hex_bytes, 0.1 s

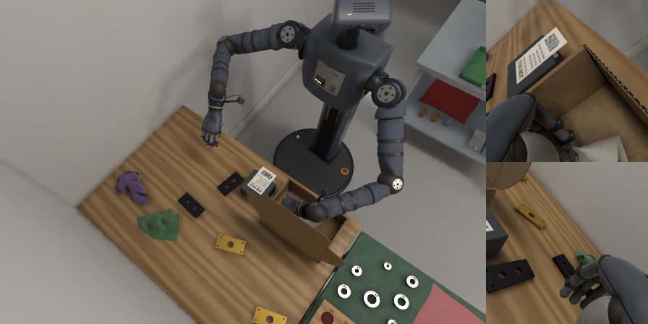R -170 1213 714, -4 99 -17, -23 -17 -96, 35, tips 15 22 124, 21 72 125, 4 72 125, -13 72 122, -28 74 109. L 141 1351 438, 0 100 0, 78 0 -62, 0, tips 13 -40 124, 21 -51 126, 3 -52 126, -13 -47 122, -27 -49 110. Base. Camera 1386, -4 89 44, 100 5 0

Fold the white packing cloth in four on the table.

800800800800800800A218008008008008008008008008008008008008008008007F983A7CE800800800FFF800800800800800800800800800800800800800800800800800800
